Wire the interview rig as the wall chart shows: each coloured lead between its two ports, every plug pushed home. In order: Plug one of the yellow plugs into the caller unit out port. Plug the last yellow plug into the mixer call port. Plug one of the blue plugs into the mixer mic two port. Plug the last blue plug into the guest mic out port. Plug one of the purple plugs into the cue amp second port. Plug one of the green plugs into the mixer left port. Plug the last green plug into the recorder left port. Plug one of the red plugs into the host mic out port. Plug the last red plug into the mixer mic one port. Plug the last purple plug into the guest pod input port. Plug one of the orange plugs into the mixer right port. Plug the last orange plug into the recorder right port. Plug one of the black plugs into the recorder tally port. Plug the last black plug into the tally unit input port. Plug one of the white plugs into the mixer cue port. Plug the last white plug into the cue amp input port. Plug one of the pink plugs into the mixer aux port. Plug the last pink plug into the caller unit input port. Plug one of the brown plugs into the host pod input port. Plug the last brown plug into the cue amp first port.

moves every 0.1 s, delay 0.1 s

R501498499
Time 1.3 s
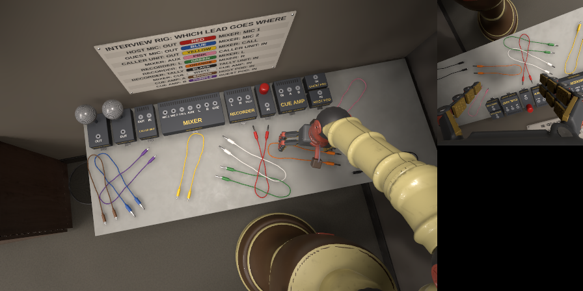C578 R570746301500600500400500510132e587602229

B499502500
B496509500
R500499498 B492517500
B488525500
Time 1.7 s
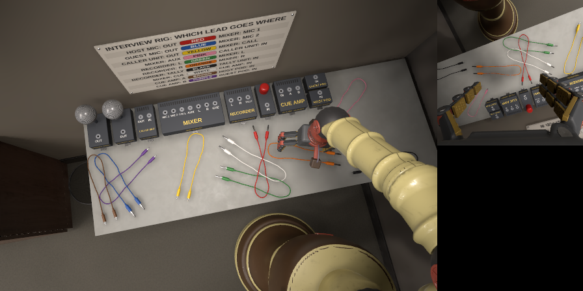C578 R568746301499600500400499510132e585602229

B485532500
B482538499
B481541499
B480543500
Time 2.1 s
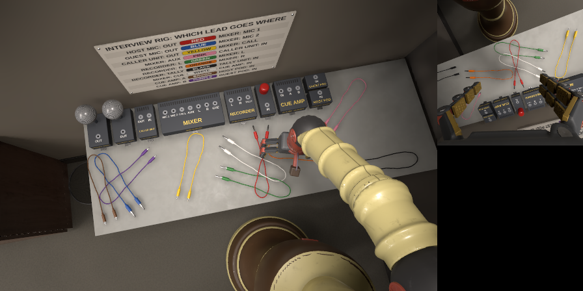C578 R553746295500600500401500510132e571602224

B480543500
B481542500
B482538500
B484532500
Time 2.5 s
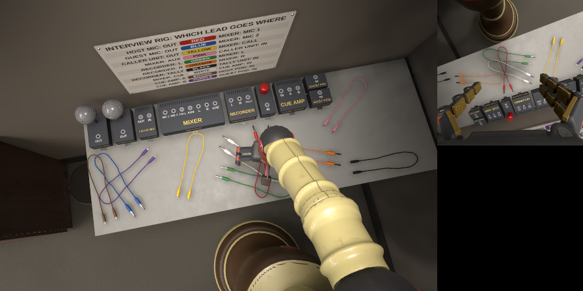C578 R534746289500600500401500510132e553602217

B488525500
B492518500
B496509499
hold
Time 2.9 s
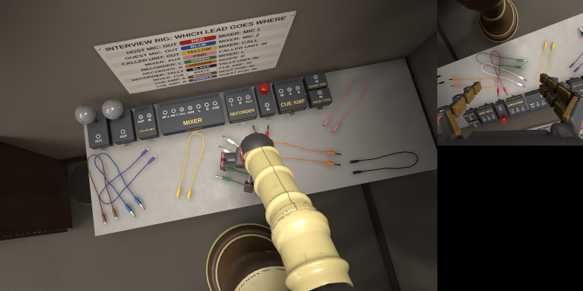C578 R524746285500600500401500510132e541602213

hold
hold
hold
R499498498
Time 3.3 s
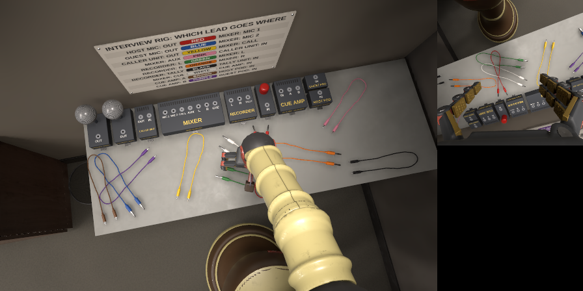C578 R525746285500600500401500510132e540602213

R500501499
R502506499e500509504
R502512499e500516503
R502518498e499521503
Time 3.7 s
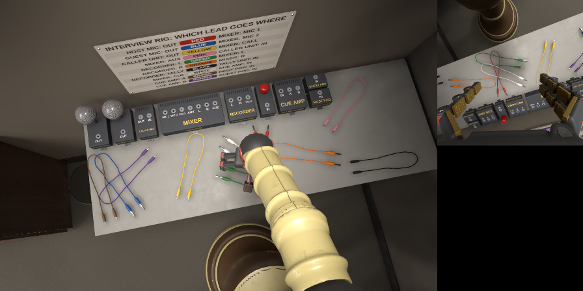C578 R524749285500600500401500510132e540603213

R501522499e499523506
R500524499e498524507
R500521499e499523505
R501519498e499522503
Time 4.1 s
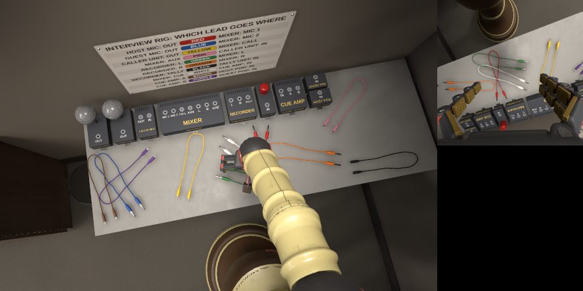C578 R524759285500600500401500510132e540613214

R501518498e500522503
R501519499e499522504
R501518499e499521503
R501518499e499521503
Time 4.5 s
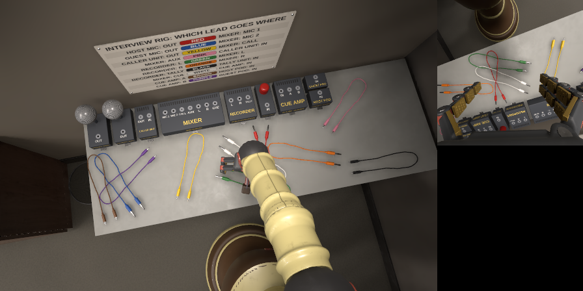C578 R524768285500600500401500510132e540621214

R501517499e500521503
R501517499e499521503
R501518499e499521503
R501518498e499521503
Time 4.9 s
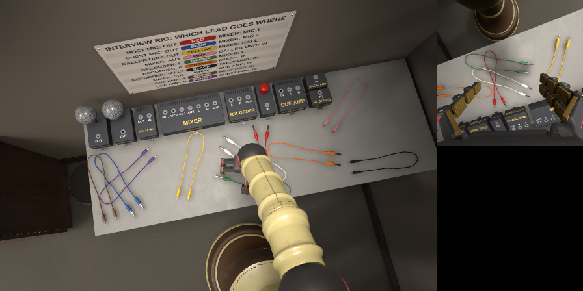C578 R524777285500600500401500510132e540632214

R501517498e499521502
R501515499e500521501
R501512499e500520499
R501507499e500513500
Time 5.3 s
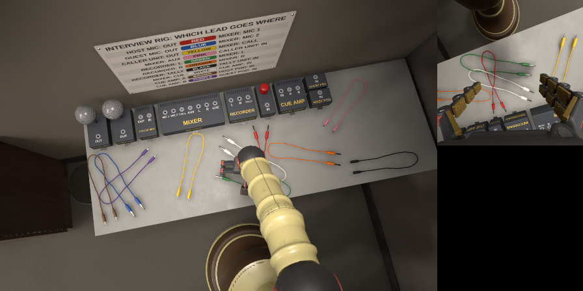C578 R524784285500600500401500510132e540638214

hold
hold
hold
hold
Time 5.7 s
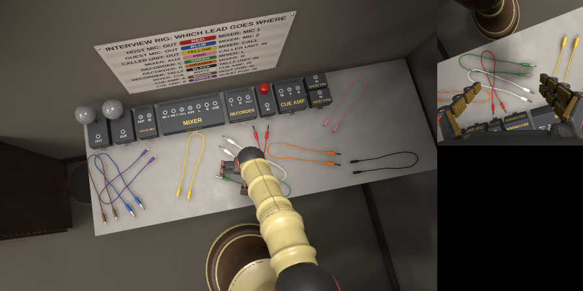C578 R524785285500600500401500510132e540641213

hold
R489499494500496500460
R477500487500491501460
R466502482500487501460
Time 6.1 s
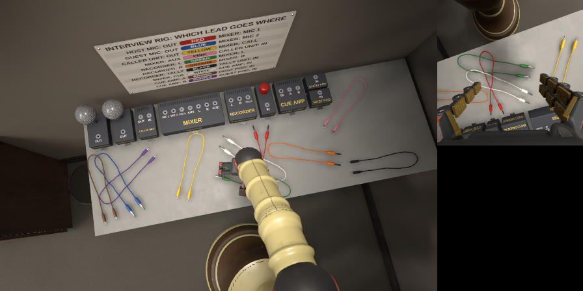C578 R521786283500600500400500506132e540641213

R461502480499484501500
R458502481499483502500
R457501481499483503500
R458501481499483503460
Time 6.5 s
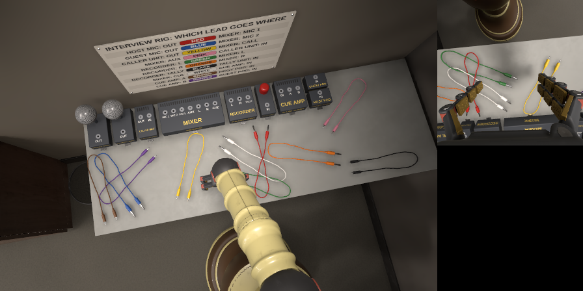C578 R504787275499600499402499483123e534641210

R458502481499483503460
R457503479500483503460
R457503478500483503460
R459504478499483502460
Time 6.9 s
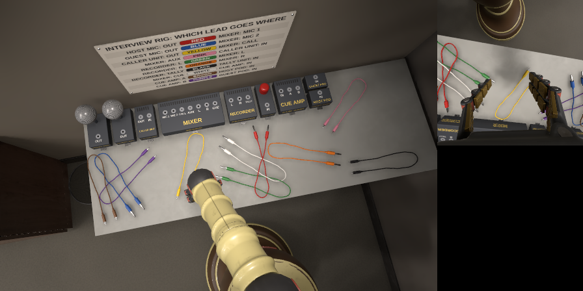C578 R485788267497600499409497458087e527642208

R462508480499484502460
R469515484498487502460
R477521488497490501460
R487522493497494500500
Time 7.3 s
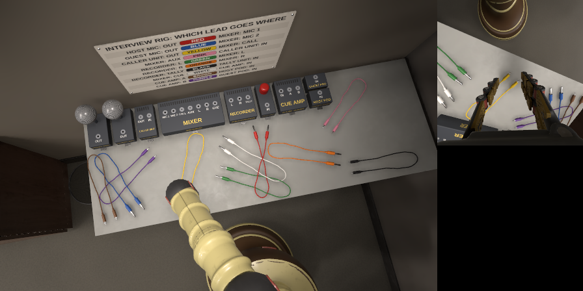C578 R469795258497600495421495438046e516646210

R495519497497494500500
R500510498498485501500
R502502499500473502500
R502498499501461504500
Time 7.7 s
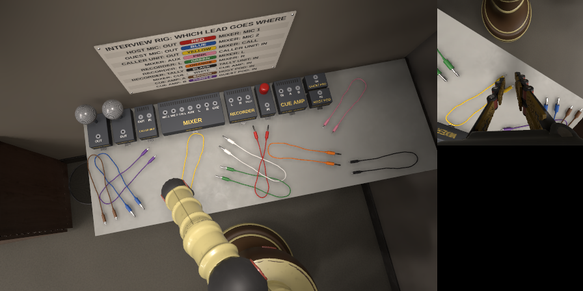C578 R468801258498600492433493426024e512650213

R501498499501452504500
R501499500501448504500
R500499499501447504500
R501499499501447504500
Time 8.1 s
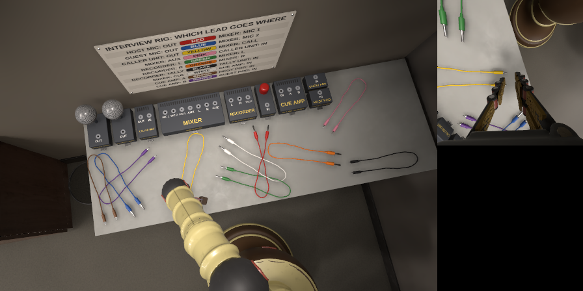C578 R468801258498600491498491400024e512650213

R501498499501447505500
R501498499501447505500
R501498500502447504500
R501499499502451504500
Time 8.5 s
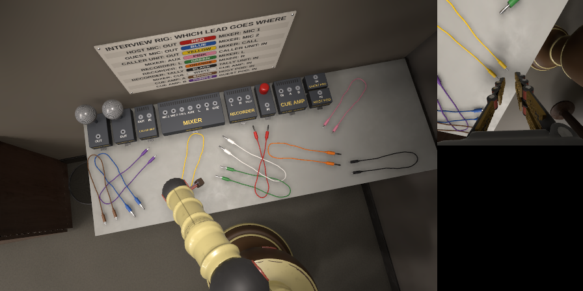C578 R468801258498600491570495429024e513650213

R501499499501457504500
R501498498500469502500
R501498499500482501500
R501499499500492501500
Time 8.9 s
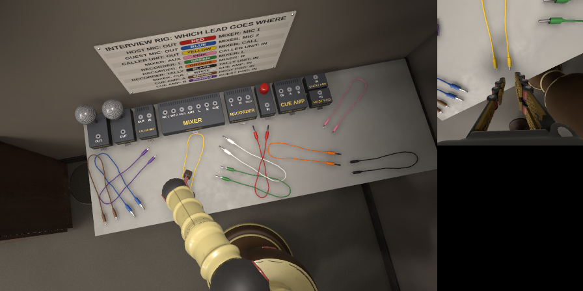C578 R468801258499600491597499476024e513650213

hold
hold
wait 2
R501498498
R501497498
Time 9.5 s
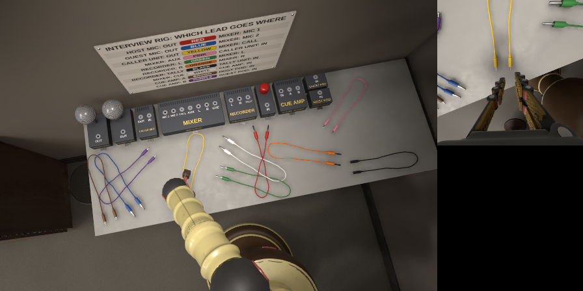C578 R468801258499600491598500480024e513650213

R501497498
R501497498
hold
hold
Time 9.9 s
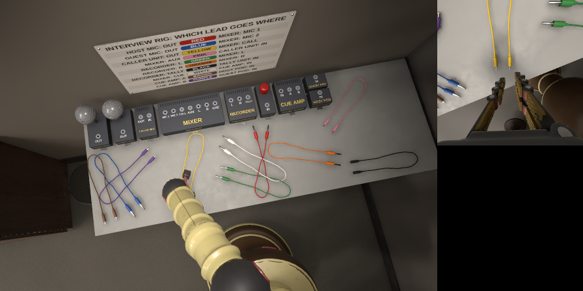C578 R468801258499600491598500480024e513650213

R503505507
R505511515
R506516519500501500500
R506518519501501500500
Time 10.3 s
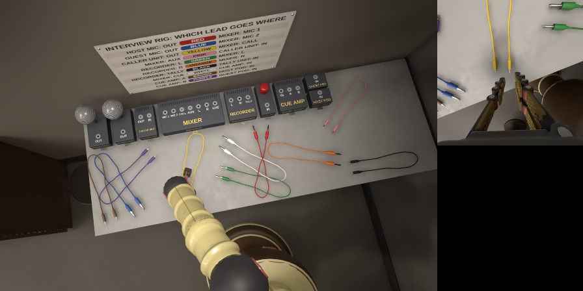C578 R469803261499600491598499480024e512652216

R505519514
R503518509
R502515503
R502512500
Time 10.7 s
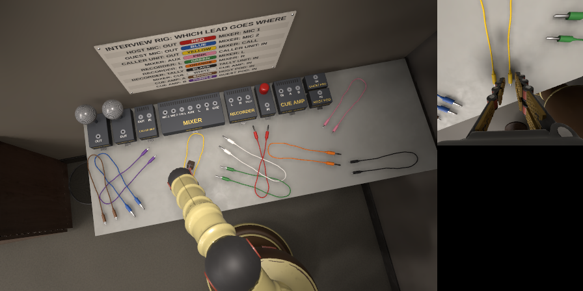C578 R470812268499600491598499479024e510658223

R501507500
R501504499
R500501499
hold
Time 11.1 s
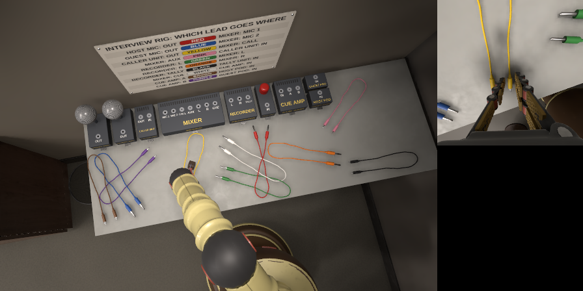C578 R471816268499600492598499479024e508661225

hold
R501498499
hold
R501500499
R501501499
R501501499
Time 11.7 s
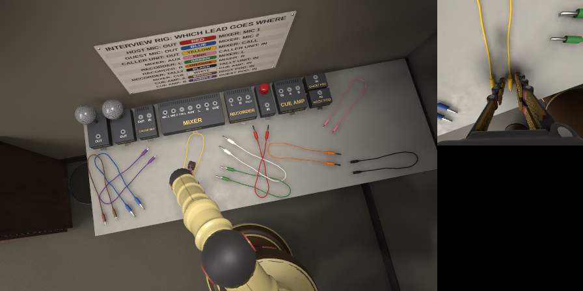C578 R471817268499600492598499479024e508661225

R501500499
R501501499
R501501499
R501498499
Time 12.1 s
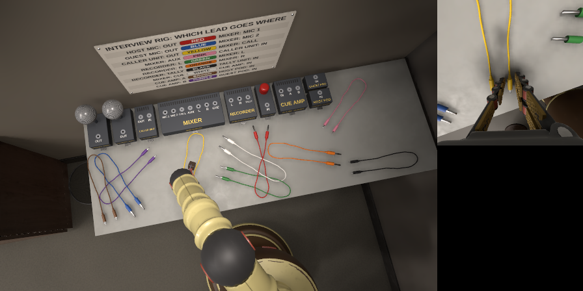C578 R471818268499600492598499479024e508661226

hold
hold
hold
hold
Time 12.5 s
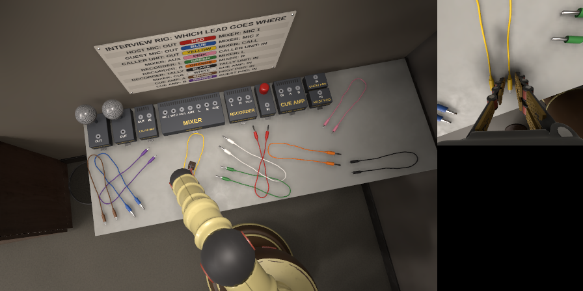C578 R471818268499600492598499479024e508661226

hold
R500500499
R500501499500500500475
hold
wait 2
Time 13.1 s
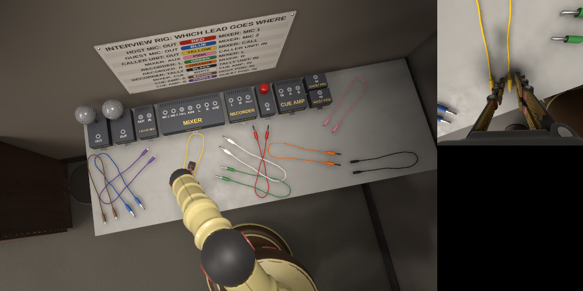C578 R471818268499600492598499479024e507662226

hold
hold
hold
hold
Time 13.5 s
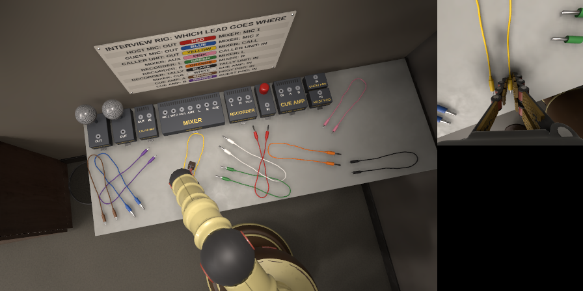C578 R471818268499600492598499479011e507662226

hold
hold
hold
hold
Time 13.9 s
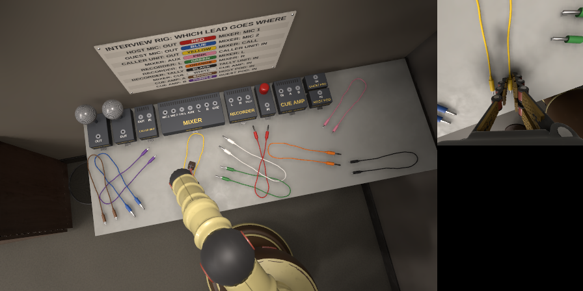C578 R471818268499600492598499479010e507662226

R501487499502499500500
R501474499506497499500
R500463500510495498500
R499460500513493496500
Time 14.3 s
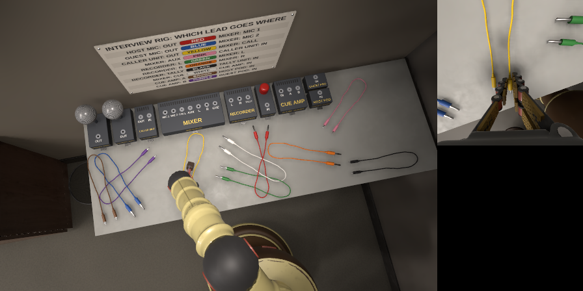C578 R471811268500600498598500482010e509658222

R494459506515492496500
R490462513517492496500
R485469522517492497500
R480476528517493498500
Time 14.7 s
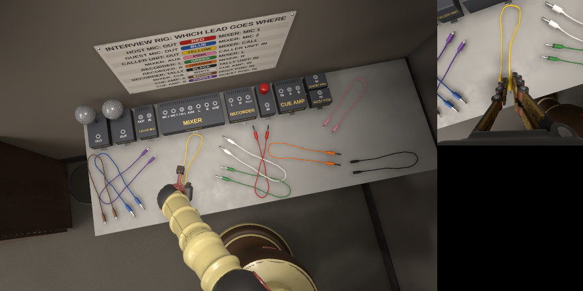C578 R467795272503598521600498493010e514649209

R474484534517493498500
R470488537518493498500
R469493538518494498500
R469494538519495498500
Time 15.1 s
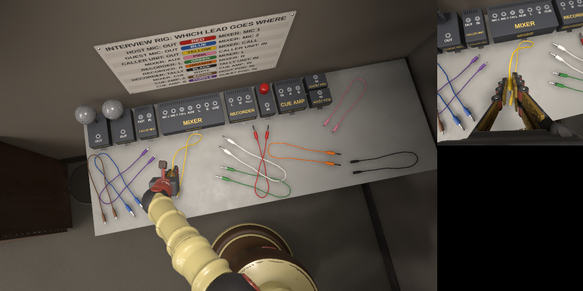C578 R455789287503590544600496503010e510651207

R470495537520495498500
R471495535520495499500
R472495533519496500500
R473494532519497500500
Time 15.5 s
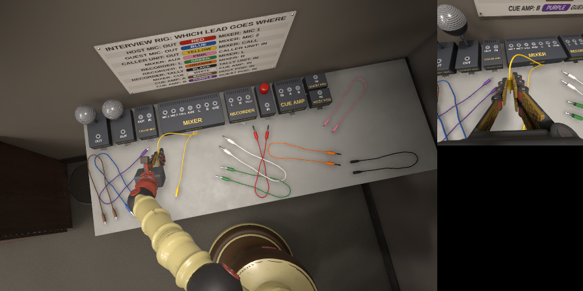C578 R442788303501574567599491508010e502661209

R473494531520496501500
R474495531520496502500
R476494530520496503500
R479495530519497504500
